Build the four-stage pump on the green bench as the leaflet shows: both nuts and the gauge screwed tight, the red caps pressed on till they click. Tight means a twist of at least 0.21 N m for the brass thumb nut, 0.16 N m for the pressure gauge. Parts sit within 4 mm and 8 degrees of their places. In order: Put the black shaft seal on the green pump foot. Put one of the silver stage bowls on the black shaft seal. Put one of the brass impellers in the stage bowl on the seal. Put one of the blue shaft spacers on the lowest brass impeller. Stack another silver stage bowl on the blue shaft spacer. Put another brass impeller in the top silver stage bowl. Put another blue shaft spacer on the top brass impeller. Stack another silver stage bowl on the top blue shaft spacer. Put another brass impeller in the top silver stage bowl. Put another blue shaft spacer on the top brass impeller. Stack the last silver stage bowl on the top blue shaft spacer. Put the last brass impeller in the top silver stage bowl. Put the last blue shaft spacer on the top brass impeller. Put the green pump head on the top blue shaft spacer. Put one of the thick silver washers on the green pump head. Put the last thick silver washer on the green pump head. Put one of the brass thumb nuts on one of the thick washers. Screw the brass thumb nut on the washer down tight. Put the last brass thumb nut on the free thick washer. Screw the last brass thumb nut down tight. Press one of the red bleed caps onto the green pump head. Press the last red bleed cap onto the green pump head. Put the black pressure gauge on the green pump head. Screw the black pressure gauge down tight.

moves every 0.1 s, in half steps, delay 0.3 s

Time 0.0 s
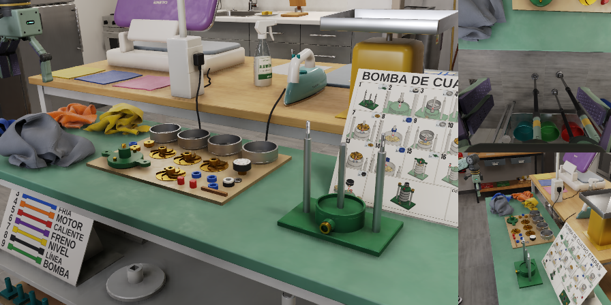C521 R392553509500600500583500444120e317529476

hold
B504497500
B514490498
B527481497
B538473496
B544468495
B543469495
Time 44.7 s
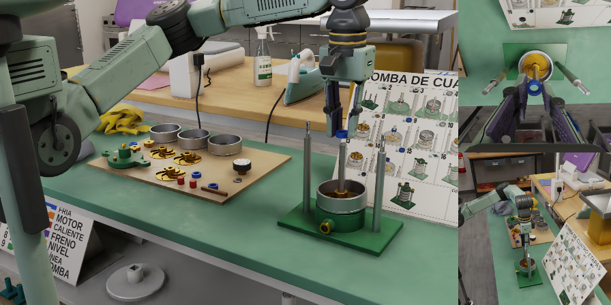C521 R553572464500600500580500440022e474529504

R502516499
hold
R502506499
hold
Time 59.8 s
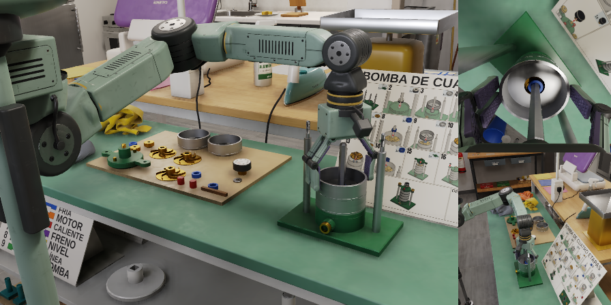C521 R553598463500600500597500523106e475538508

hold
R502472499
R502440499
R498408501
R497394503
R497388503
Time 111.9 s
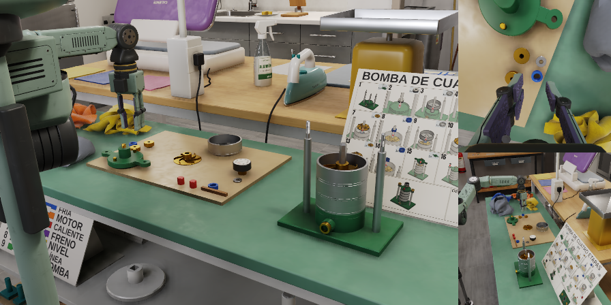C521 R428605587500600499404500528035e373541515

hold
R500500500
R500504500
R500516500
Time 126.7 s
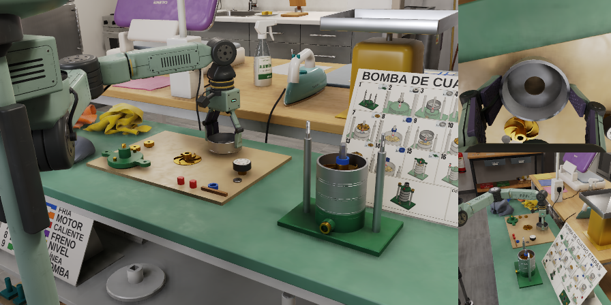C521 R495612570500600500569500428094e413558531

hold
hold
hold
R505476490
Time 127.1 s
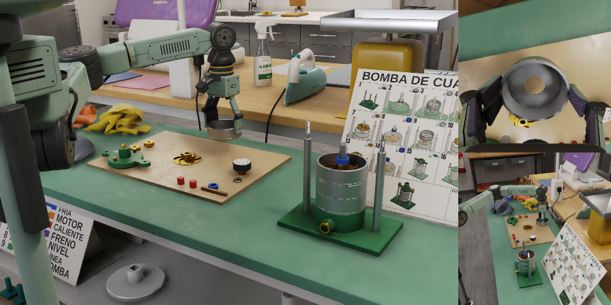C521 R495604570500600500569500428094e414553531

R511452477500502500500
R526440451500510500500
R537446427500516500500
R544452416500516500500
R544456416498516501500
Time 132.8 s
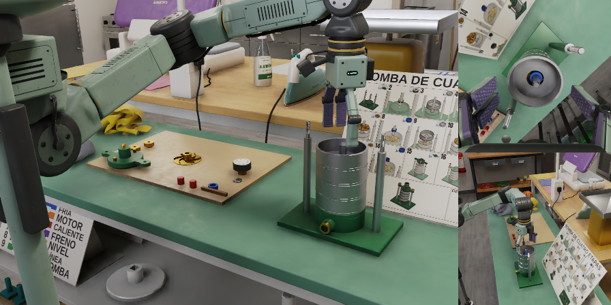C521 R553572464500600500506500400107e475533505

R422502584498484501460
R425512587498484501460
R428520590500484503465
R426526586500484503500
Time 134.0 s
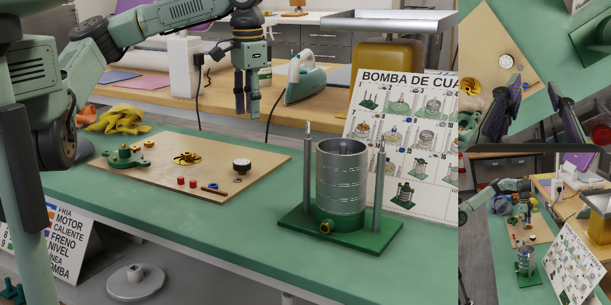C521 R512574508500600500535500406042e424538528

R431540576501484502500e428508491
R431544576500484500500e435524493
R430546581500484500500
R430544581501486502500
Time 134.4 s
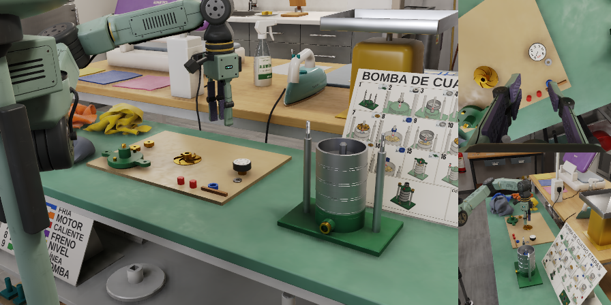C521 R496583526501600500546500411042e405541527

R434542579501486502500
R443544566500486500500
R456546550500488500500
R477546525
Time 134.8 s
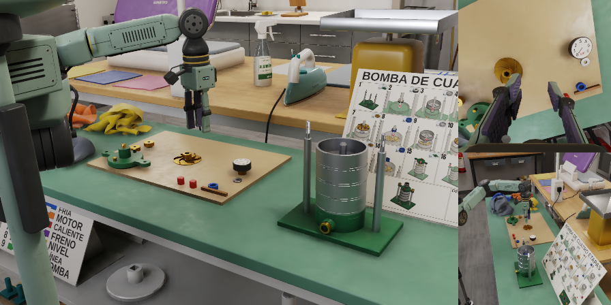C521 R479593545500600500557500418042e392546526

R494544508
R500528500
hold
hold
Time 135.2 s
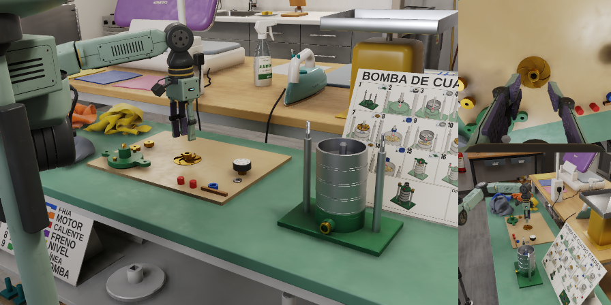C521 R470603555500600499563499422042e385552524

hold
R504522499
R506544498
R504546499
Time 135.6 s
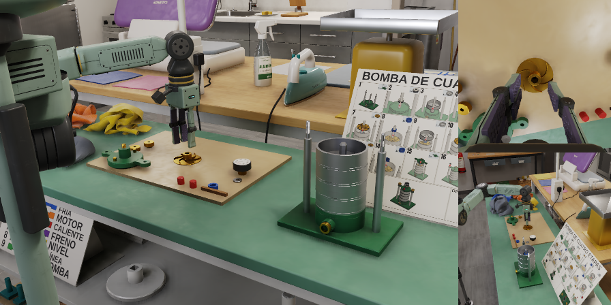C521 R470606555500600500563500422042e385554524

R500532497
R499518498
hold
R500500500
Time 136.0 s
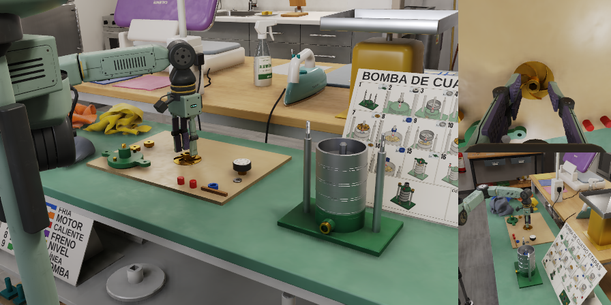C521 R470613555500600499563500422042e385557525

R500500500500500500473
hold
hold
hold
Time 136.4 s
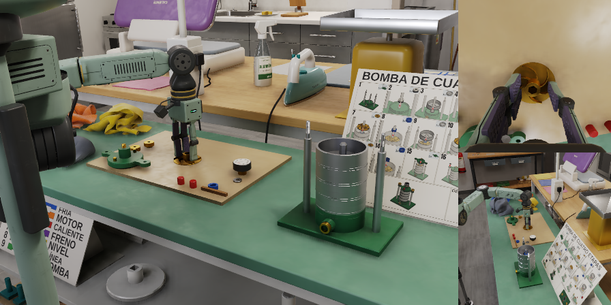C521 R470615555500600500563500422042e385558525

hold
hold
hold
hold
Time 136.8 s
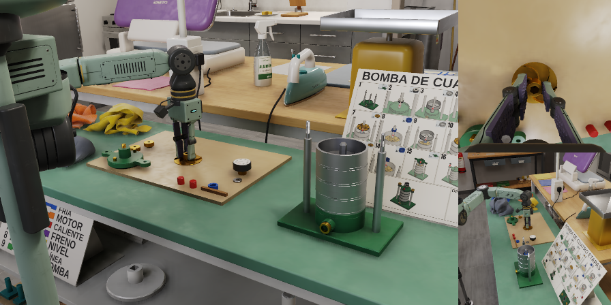C521 R470615555500600500563500422023e385558525

hold
hold
R500476500
R500454503
R500442503
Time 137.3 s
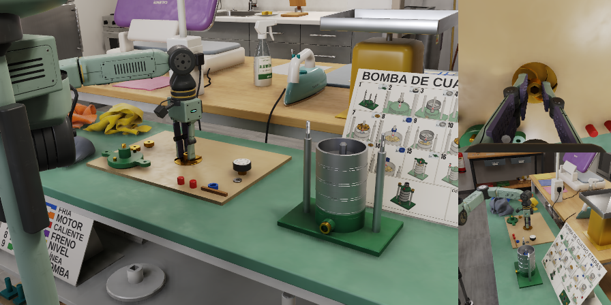C521 R470615555500600500563500422021e385558525

R501448502
R501468502
R500488500
hold
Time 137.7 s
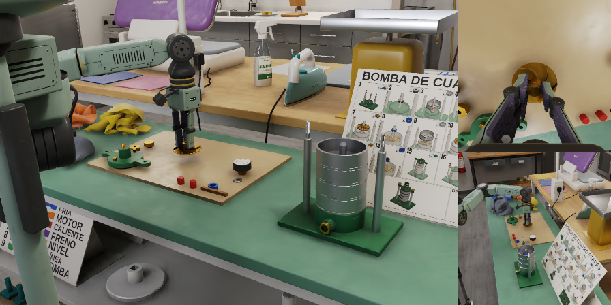C521 R470606555500600500563500422021e386554525

hold
R508474491
R518448479
R540440457500496500500
R559446437500494500500
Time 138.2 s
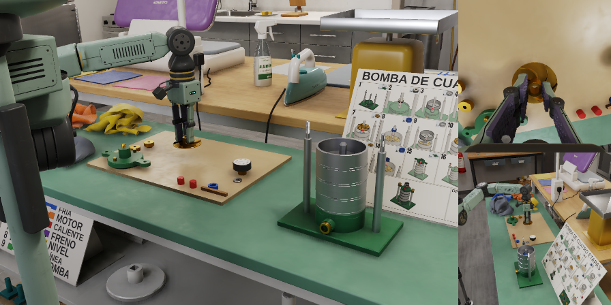C521 R470604555500600500563500422021e386552525

R570450428501494502500
R570450425500494500500
R569454421499494498500
R566460418499494498500
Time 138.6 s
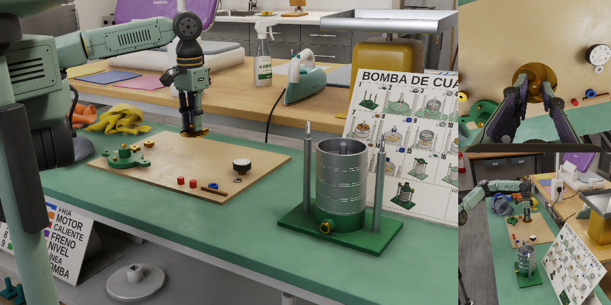C521 R478593547500600500565500424021e392546525

R568460419500494500500
R567456422500494500500
R566456423499494498500
R566458423499492498500
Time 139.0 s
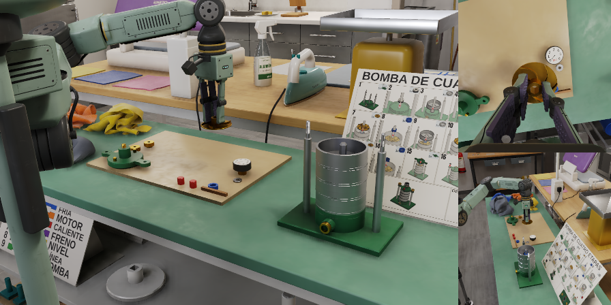C521 R491584532500600500568500427021e404538527

R567458422500492500500
R569456421500494500500
R570458419499494498500e578462471
R571462417499494498500e585480473
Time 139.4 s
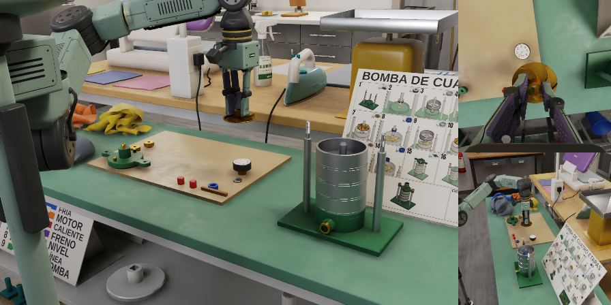C521 R508574514500600500572500431021e420531525

R569470421500494500500e591500476
R571478424500494500500e591500470
R574486421499494498500
R575492418500494497500
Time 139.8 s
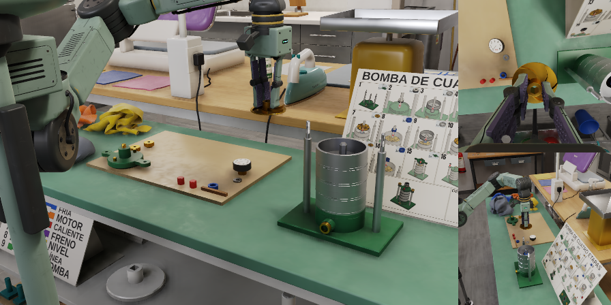C521 R523565496500600500575500434021e438524520

R575496416502494499500
R572502418502494499500
R559514434500494497500
R543526452
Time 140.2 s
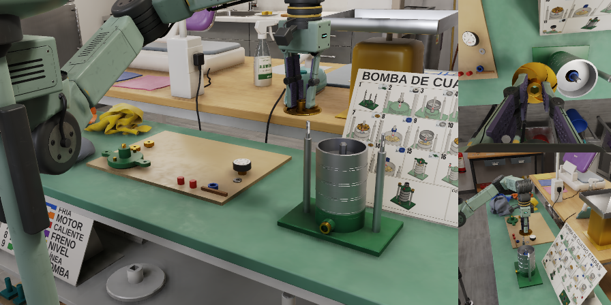C521 R537562481499600499578500437021e458523512

R524538473499498498500
R509540489
R500526500
R498508501
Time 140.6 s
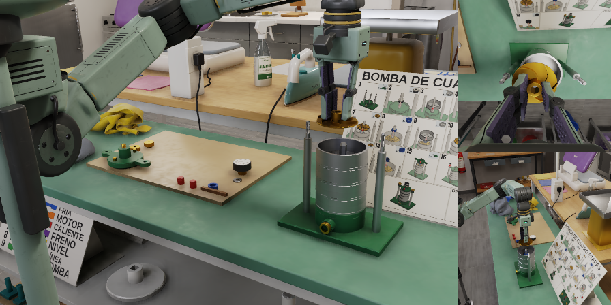C521 R551564464500600500581500441021e472524502

hold
hold
R503508500
R507516502
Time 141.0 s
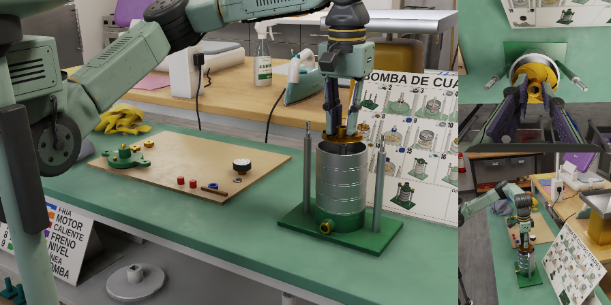C521 R553570463500600500581500441021e473526503

R506518500
R501516502
R500514500
R500514500
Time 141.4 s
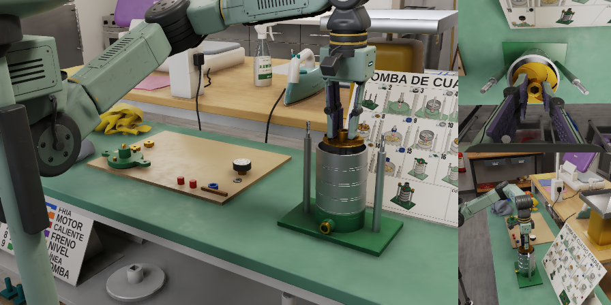C521 R553572463500600500581500441021e474527503

R503510500
hold
hold
R501512502
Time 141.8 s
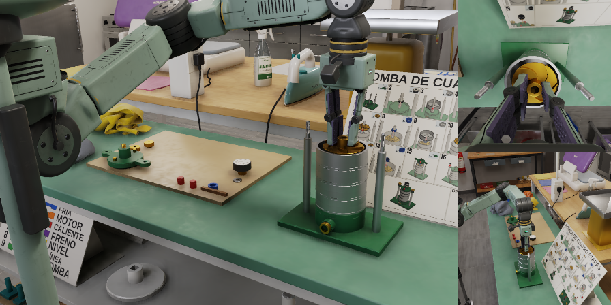C521 R553576463500600500581500441021e474529504

R501522502
R503524503
R503518503
R503510503
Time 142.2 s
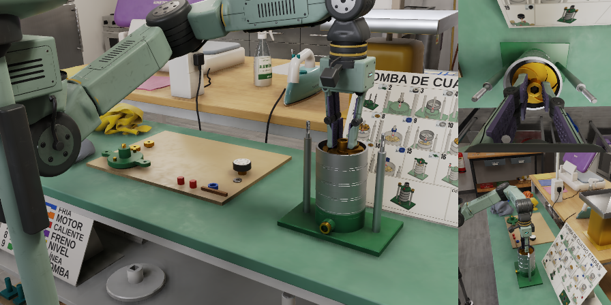C521 R553577463500600500581500441021e474529504

hold
hold
R503502503502500499515
R503502503502500499512
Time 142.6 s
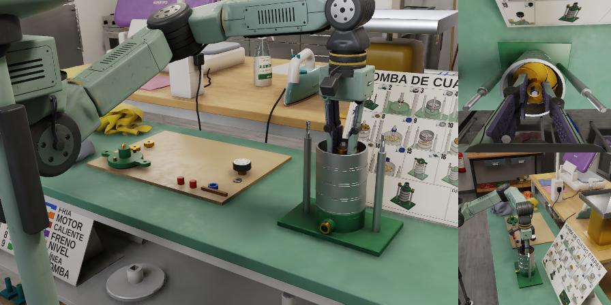C521 R553580463500600500581500441021e474531505

hold
hold
hold
hold
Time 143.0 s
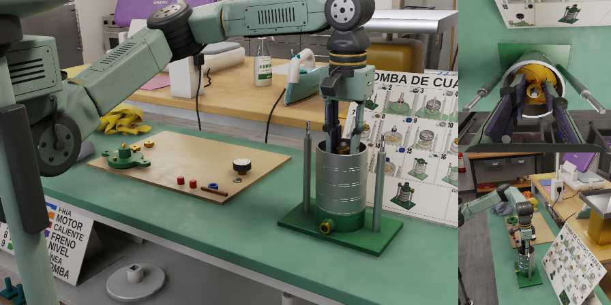C521 R554580464500600500581500441028e474531505

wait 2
R500474500
R500442500
R491416505
R476412515500502500500e478456493
R449442539500506500500
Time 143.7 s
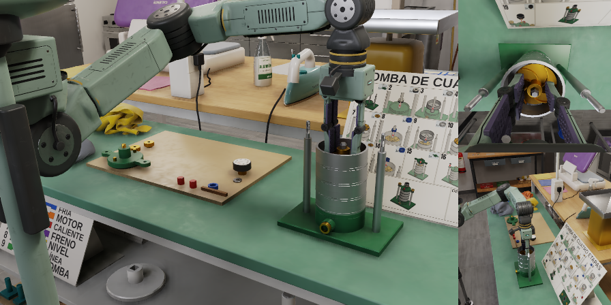C521 R554579464500600500581500441033e474530505

R424478559500508500500
R408500568498508501500
R402508570500508503500
R402520567500508503500
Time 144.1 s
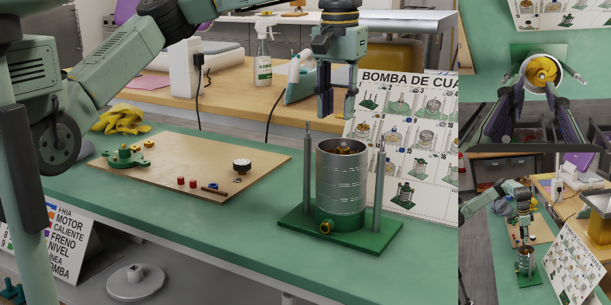C521 R548562468501600500580500439033e468522505

R408532565500508503500
R415546561498508501500
R423558557500508503500e410536537
R427570553500508503500
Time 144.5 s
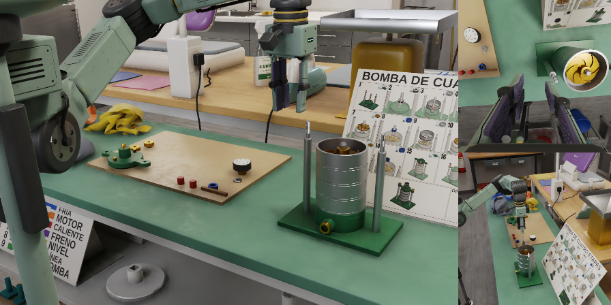C521 R528564482501600500576500435033e448524517

R433574548501508502500
R432576547500508500500
R431574545498508501500
R433574545498508501500
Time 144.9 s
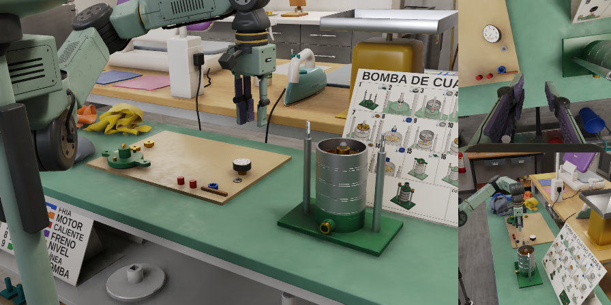C521 R511576494500600500572500430033e428532526

R438574544501506502500
R454568532501504502500
R473562521
R488556511500502500500
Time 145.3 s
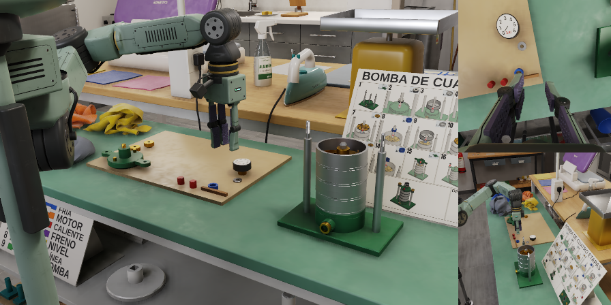C521 R496592504501600500567499426033e410544529

R498548504
R500528500
R500508500
hold
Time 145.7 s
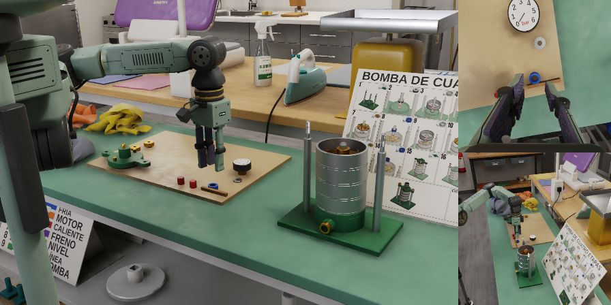C521 R489606509500600500566500425033e401553529

hold
R506518500500506500500
R508536501500510500500
R508538501500508500500
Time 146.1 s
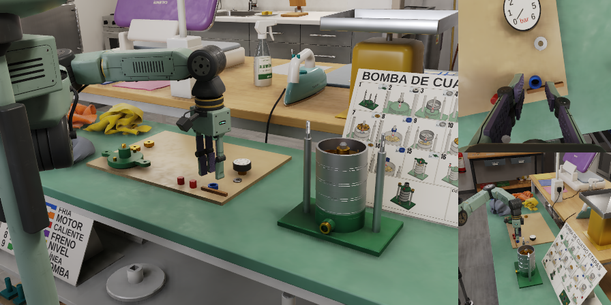C521 R489610509500600500565500424033e401554529

R504528502
hold
R500504500
hold
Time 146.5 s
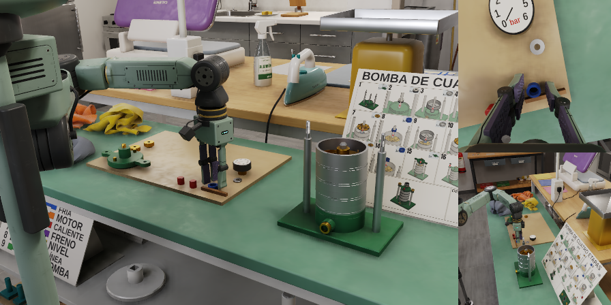C521 R491616509500600500562500421033e403557530

R500500500500500500485
hold
hold
hold
hold
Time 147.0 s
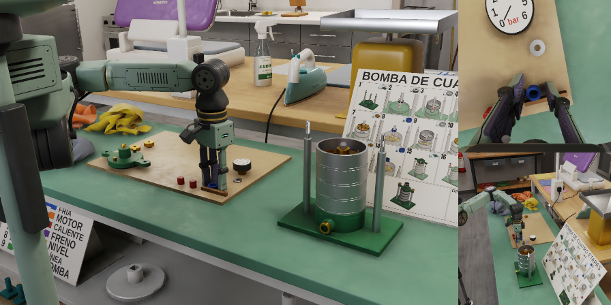C521 R491617510500600500562500421031e403558530

hold
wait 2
R500476497
R500454497
R499446498
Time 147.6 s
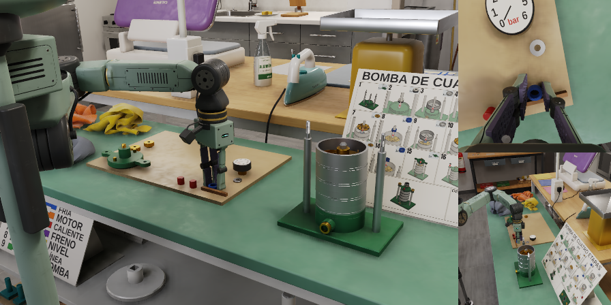C521 R491617510500600500562500421022e403558530

R498454501
R498474501
hold
hold
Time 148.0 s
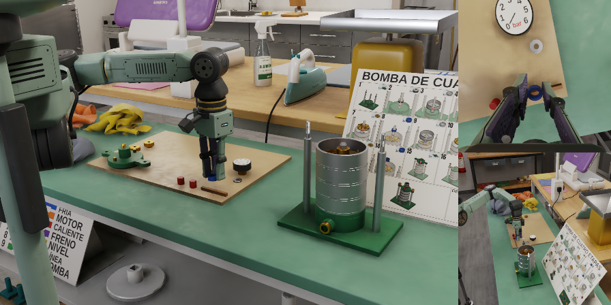C521 R491609509500600500562500421022e403554530

hold
R507474496
R518446490500498500500
R539430474500496500500
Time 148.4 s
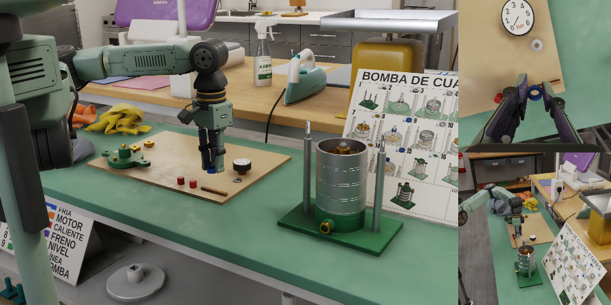C521 R491606509500600500562500421022e403552530

R555430460500492500500
R568430453500490500500
R571430451500490500500
R568430453500490500500
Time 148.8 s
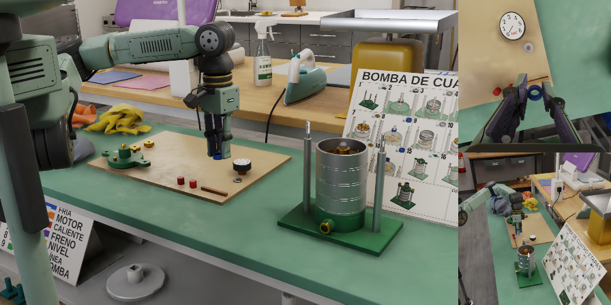C521 R496595506500600500563500423022e408547529

R569428455500490500500
R571430454500492500500
R574434451500492500500
R576440447502490499500
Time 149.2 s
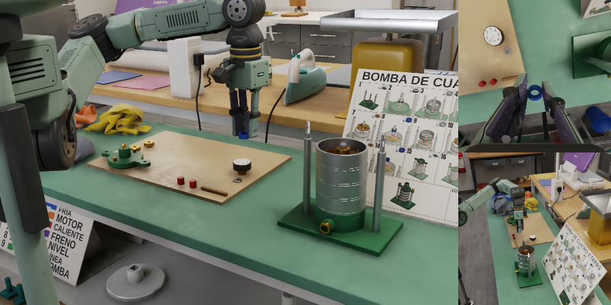C521 R511579496500600500569500428022e426536527

R580450440500490497500
R586468440500490497500
R593482442499490498500
R593494442500490500500e590490439
